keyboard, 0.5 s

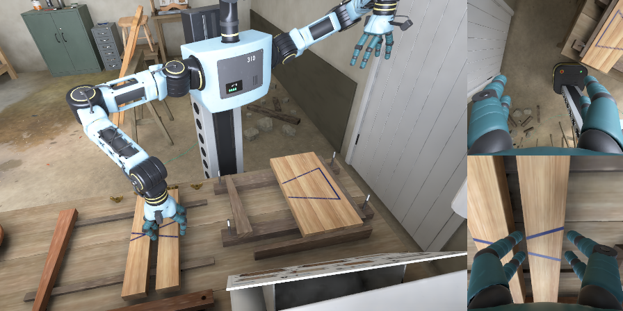R -230 629 458, 0 100 0, 99 0 17, 65, tips 19 -41 131, 19 40 131, -19 40 131, -19 -41 131. L 441 304 871, 0 100 0, -84 0 -55, 112, tips 19 66 131, 19 -66 131, -19 -66 131, -19 66 131. Base. Camera 676, -4 62 78, 100 6 0

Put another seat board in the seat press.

R> f5 x6 thumb 0 6 0 index 0 -6 0 middle 0 -6 0 ring 0 6 0
